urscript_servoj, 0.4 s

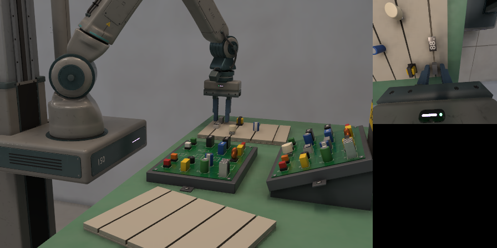R joints -27 30 21 114 -16 39 -33, 383 321 30, -1 0 -100, -100 -3 1, 26. Torso joints 440. Camera 699 -937 327, -32 92 -24, 94 33 1
servoj([-0.4789, 0.5208, 0.3705, 1.9925, -0.2770, 0.6823, -0.5759])
rq_move(195)
set_torso([0.440])

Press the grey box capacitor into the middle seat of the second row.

servoj([-0.4788, 0.5204, 0.3708, 1.9909, -0.2766, 0.6840, -0.5764])
rq_move(255)
